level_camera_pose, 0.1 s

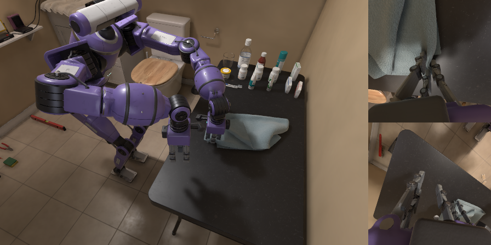R -18 692 487, 0 100 0, 4 0 100, 38. L 144 807 656, 2 99 13, -12 13 -98, 8. Camera 833, 0 72 69, 100 0 0
R496673372500600500504500600038 L536702414502599513488513402008

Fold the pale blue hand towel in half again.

R496673372500600500503500600038 L536702415501599513488513402008
